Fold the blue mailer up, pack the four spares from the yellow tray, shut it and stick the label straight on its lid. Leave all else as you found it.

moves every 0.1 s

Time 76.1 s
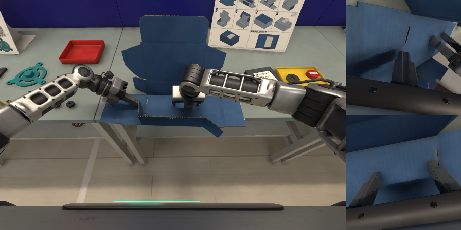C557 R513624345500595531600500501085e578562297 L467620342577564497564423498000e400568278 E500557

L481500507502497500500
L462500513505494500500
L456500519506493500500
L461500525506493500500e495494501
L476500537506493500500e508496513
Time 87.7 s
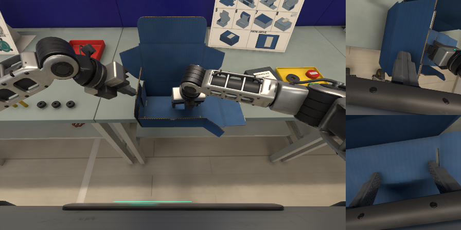C557 R512624343497595531600500509085e578562297 L468590331542584534589455501000e386554272 E500557

L500501501
L500501501
L499502501500500500540
L493508503500500502540
L489513505500500504540
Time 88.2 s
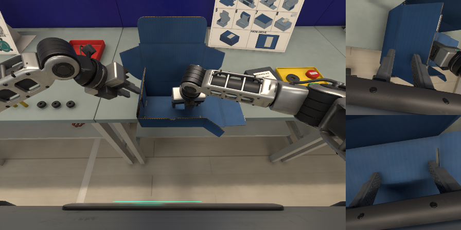C557 R512624344497595531600500509085e579562297 L468591331542584534589455501030e385554272 E500557

L498515506500500504540
L511514506499500505530
L517513506499500506500
L517514506500500506500
L515515506500500506500
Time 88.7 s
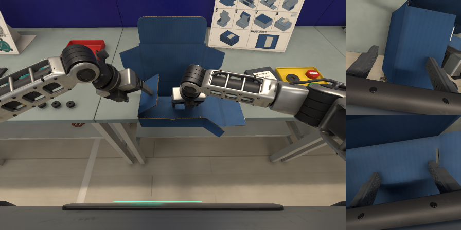C557 R512624344497595531600500509085e579562297 L471598334534588534593464501085e392559278 E500557

L513517505500500506500
L510519505500500506500
L506521504500499505500
L502523504501499506500
L498523505503499507500
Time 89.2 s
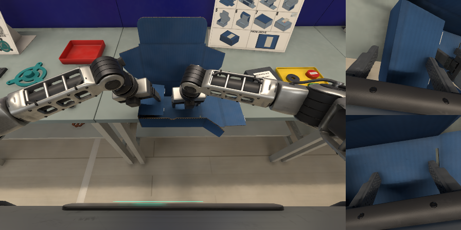C557 R512624344497595531600500509085e579562297 L476609336523591535597476501085e400564283 E500557

L493522505504499510500e507504503
L490521506505499513500e508502506
L487516506506499515500e508503505
L486510505507500513500
L491505504505500508500
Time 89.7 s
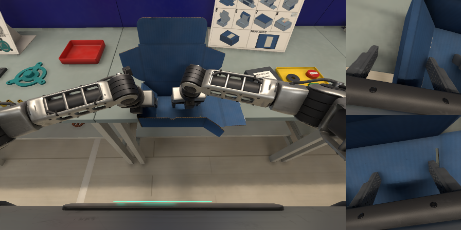C557 R512624344497595531600500509085e579562297 L470618338502589545600498500085e403566284 E500557

hold
hold
hold
hold
L500502501500500500460
L501502501500500500460
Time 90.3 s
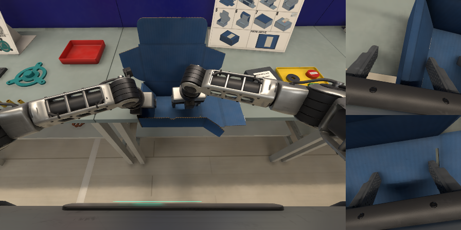C557 R512624344497595531600500509085e579562297 L470618338500589547600500500071e404566284 E500557

L502503501500499500460
L502502501500499500460
L501502501500500501460
L497502501500500501481
hold
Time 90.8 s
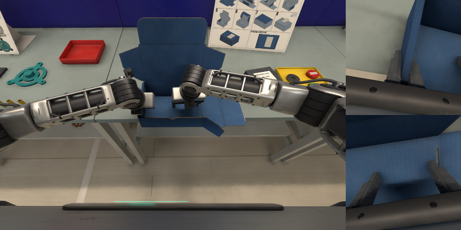C557 R512624344498595531600500509085e579562297 L471618339500588547600500501009e404566284 E500557

hold
R501500499498505500500 L501502501499500500497
R502487501497509501500 L501503501
R509480500495506506500 L501505501
R519482495493501512500 L501508499500500500508
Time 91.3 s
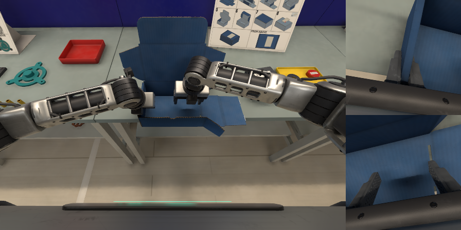C557 R515618343494597525600506501085e581560297 L471618339499588547600500501010e405566284 E500557

R524487492492499515500 L501511499
R525489492491499515500 L501513499
R526490492492499515500 L500514499
R528492492493498515500e534492477 L500515499
R531496493493497515500
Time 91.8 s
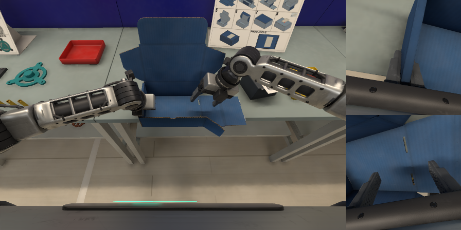C557 R530612338466593511594534501085e601557286 L471621339500589547600500501010e405567284 E500557

R532499495494497516500
R534500494494498516500
R535499492495498516500
R533499488495497516500
R531499483495497516500
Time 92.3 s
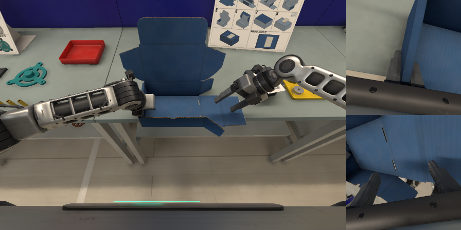C557 R549611332439579500579561501085e614555271 L471621339499589546600500501010e405567284 E500557

R530499475496497516500
R527499471497497515500
R516500482498498509500
R504501495
R499501501499499500500
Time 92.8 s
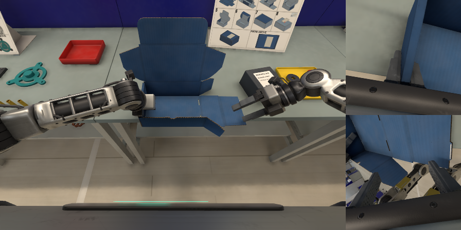C557 R558610323426567495567574501085e620553260 L471621339499589546600500501010e405567284 E500557

hold
R500501501
hold
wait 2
R500502502
hold
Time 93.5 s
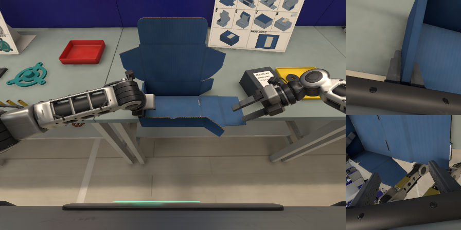C557 R558611323426567494567574501085e620554261 L471621339499589546600500501010e405567284 E500557

R499501501
hold
hold
R496501497499500500460 L500506500500500500505
R491501493499500501460 L498500500
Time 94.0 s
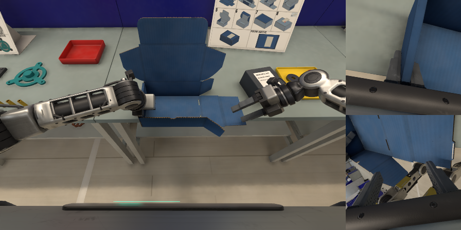C557 R557611322426567494567574500061e620554260 L471621338499589546600500501010e405567284 E500557

R489501491500500501460 L492499500
R489500491500500501460 L485499500
R489500491500499501463 L480500500
R490501492499499501500 L479500500
R490501493499500501500 L483500500
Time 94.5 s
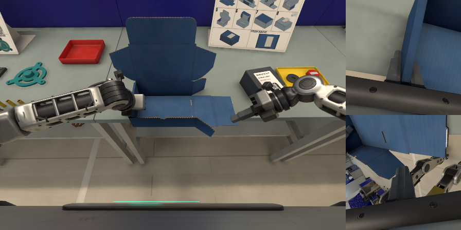C557 R551611317425565493565576500000e620554258 L462620338500589546600500501009e399565280 E500557

R490500493500500502500 L489499501
R494500495 L494499501
hold
hold
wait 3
R500500500 L500500499
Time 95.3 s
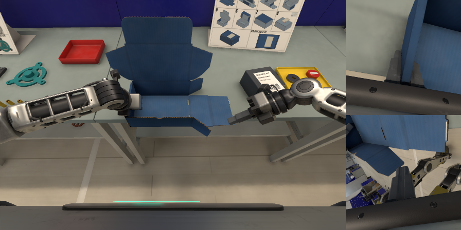C557 R548611315424564493564577500000e621554258 L459620338499589546600500501009e397564278 E500557

hold
hold
hold
R494506488 L500502500
R487512476 L500504500
R486515471499500500500e504497491 L500503499
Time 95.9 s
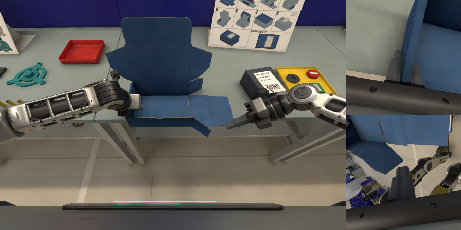C557 R546614310424564493564577501000e621554255 L459621338500589546600500501009e396564278 E500557

R486514472 Le500498501
R480512477501501500500
R473511483502502500500
R468508491503503500500
R468506499503504500500
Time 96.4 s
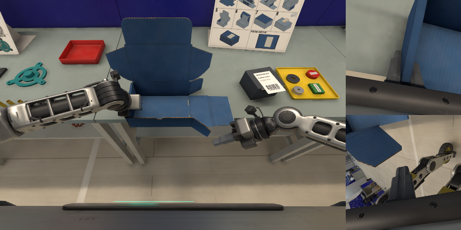C557 R533620299424564496564577500000e621556253 L459621338500589546600500501009e396564278 E500557

R484502515502503500500
R501499531
R507499538
R505501538
R497502538
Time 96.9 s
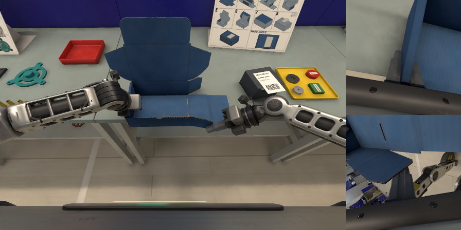C557 R531620314423564500564577500000e615562261 L459621338499588547600500502009e396564279 E500557

R488502536
R479502531
R476501527 L501504499500501500500
R473500519
R470499511e484504518
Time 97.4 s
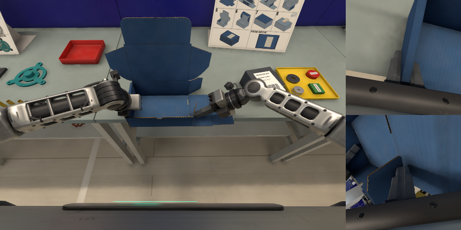C557 R521621330423564499564577500000e603568274 L459621338499589546600500501009e396564279 E500557

R468500502e487503513
R469500495
R472499485
R478499480
R488500486
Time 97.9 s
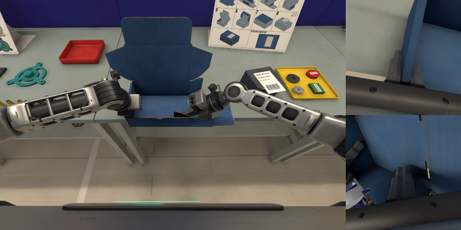C557 R505620325424565499565576500000e598570277 L459620338500589546600500500009e396563279 E500557

R498500498
R509501515500500500500
R518501529
R527500532
R533500527
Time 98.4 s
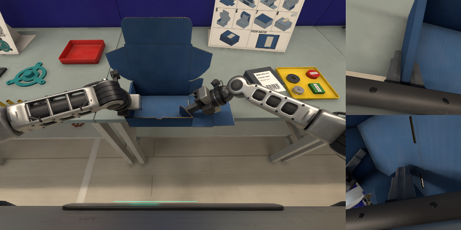C557 R512621334424564500564576500000e597570279 L459620338500589546600500500009e396563278 E500557

R539499522502502500500
R544498519503504500500
R548498518504505500500
R546498521506507500500e515491491
R535500531507508500500
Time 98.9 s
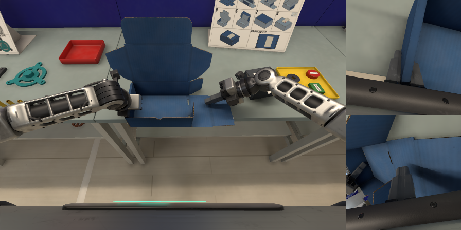C557 R535620345424564510564577500000e604566275 L459621338500589546600500500009e396563279 E500557

R521500543507508499500
R507500548505507499500
R497500547505506499500
R487502540504505498500
R479502532503503497500
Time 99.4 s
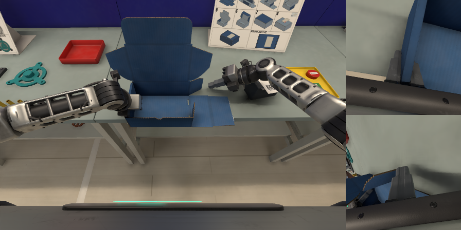C557 R539620369427563525565576500000e592566287 L459621338500589546600500500009e396563278 E500557

R470502517502502497500
R467501504
R478501499
hold
hold
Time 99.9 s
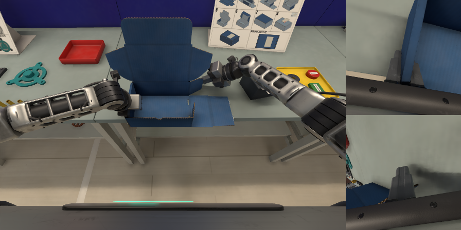C557 R527620373429564528567574500000e585567291 L459621338500589546600500500009e396563278 E500557

R498501499
R499501497
R503502483499499501500e516501490
R506503469498497502500e527502481
R508502463498497502500
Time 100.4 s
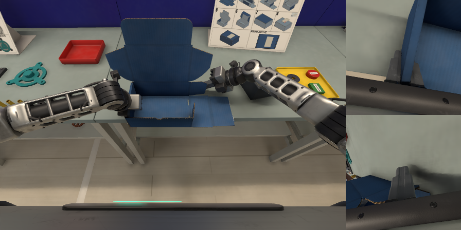C557 R529621364427564525566575500000e591567286 L459620338500589546600500500009e396563279 E500557

R506501463498498502500
R500500464499500501500
R491500466501502501500
R482500472502502501500
R476501478502502500500
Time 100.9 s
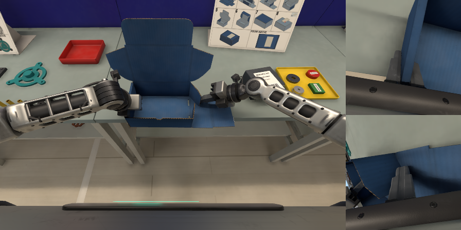C557 R525621346427562527565576500000e603568274 L459620338500589546600500499009e396563279 E500557

R472500486503503500500
R470499493503504500500
R469499501503504500500
R470500508503504501500
R473500516502503501500e480505515
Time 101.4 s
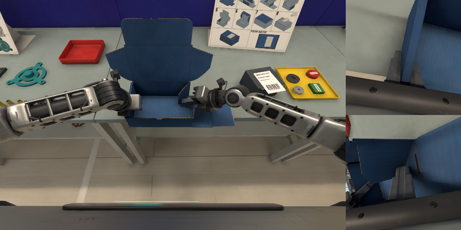C557 R508621346429560536564577499000e599571276 L459621338500589546600500500009e396563279 E500557

R479500520502501500500
R488499514
R497498503
R504485492499500500500
R508470483
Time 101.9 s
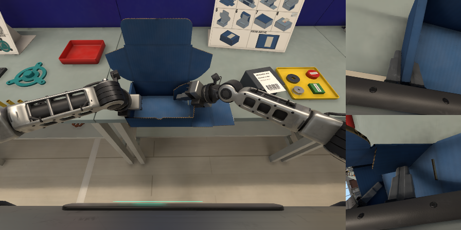C557 R505616348429560537564577500000e595571280 L459621338500589546600500501009e396564279 E500557

R514464478499499500500
R519465477
R527469478499498499500
R535475480
R542487481499499498500
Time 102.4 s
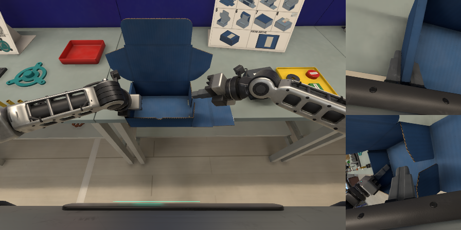C557 R520599336429561535565576500000e611560271 L459621338500589546600500501009e396564279 E500557

R546499481499499496500
R548507482499500496500
R547511483500500496500
R545515485
R544518487500499498500
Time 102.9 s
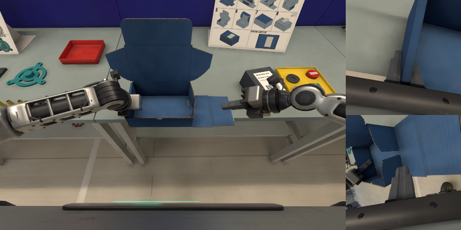C557 R545605326433566534570571500000e624548255 L459621338500589546600500501009e396564279 E500557

R544522490
R543524490
R544526490
R542524491
R525515495
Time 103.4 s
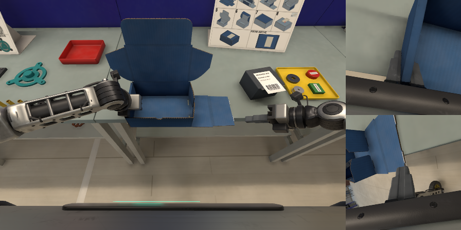C557 R569617321434567534571571500000e627543246 L459621338500589546600500501009e396564279 E500557

R508505499
hold
R499500500
hold
hold
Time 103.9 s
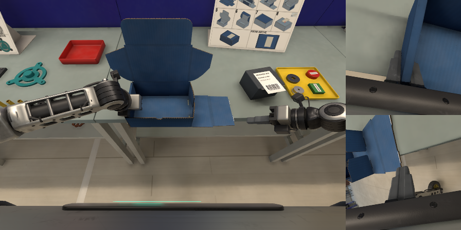C557 R569618321433567534571571500000e627543245 L459621338500589546600500501009e396564279 E500557

R495510501
R490520501
R485523501e494516509
R483522501
R481518502
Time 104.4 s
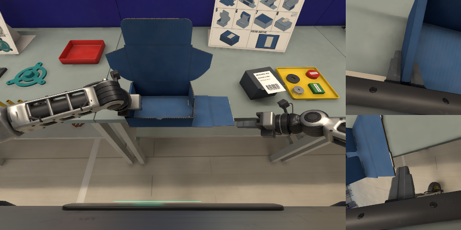C557 R562628321433566534571571500000e624550248 L459621338500589546600500501009e396563279 E500557

R481516501
R484511501
R489505501
R491492500
R490478500
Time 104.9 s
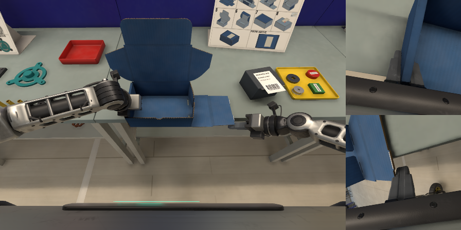C557 R556629322434567534571570500000e622554251 L459621338499589546600501501009e396563279 E500557

R487470501
R485467502
R484467502499499499500
R483467502500500498500
R482468503500500497500
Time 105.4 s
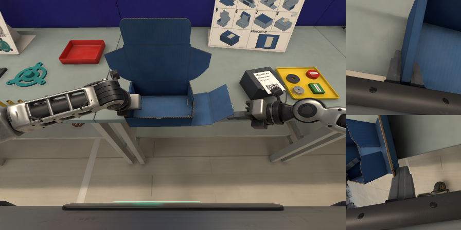C557 R549611322436568534573569500000e625545252 L459621338499589546600501501009e396563279 E500557

R481469504500500496500
R477471506500500495500
R473474508499499494500
R472477509499499493500
R473479509500500492500
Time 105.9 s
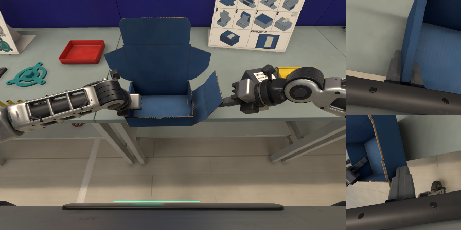C557 R536597326444576533581559500000e623546260 L459621338499589546600501502009e396563279 E500557

R472483510501501491500
R470486512501501491500e477510538
R468489513500500491500
R471492512500500492500
R482495507500500495500
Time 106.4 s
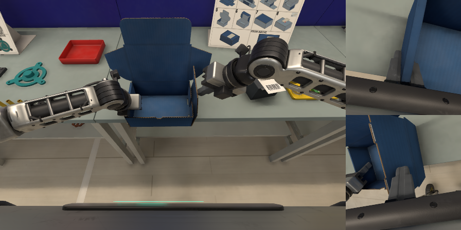C557 R520590332457584534589546500000e610552280 L459621338499589546600500501009e396563279 E500557

hold
hold
hold
R506508503500500499540
R510515506500500497540
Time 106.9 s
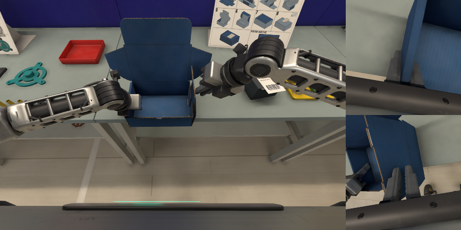C557 R522592333459585534590544500024e608552282 L459621338499589546600500501009e396563279 E500557

R502516506500500495540
R490513506500500495540
R483512505500500494536
R482512505500500494500
R484514504500500495500
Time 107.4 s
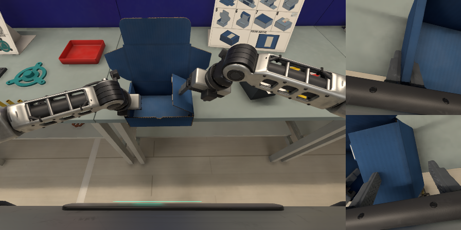C557 R516600335468589534594534500084e600555287 L459621338499589546600500501009e396563279 E500557

R487516503501500495500
R490518503501500494500
R493521503500501494500
R498522504501501494500
R502522503503500493500
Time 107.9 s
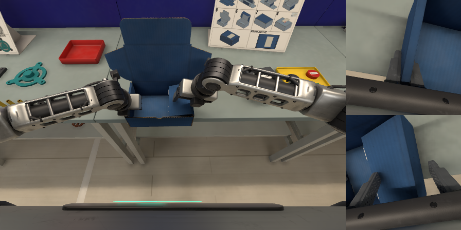C557 R512610337478591536597523500085e592560291 L459621338499589546600500501009e396563279 E500557

R506521504504501490500e490503505
R509521505505501486500
R512516506507501485500
R513510505508501487500
R509504503505501492500
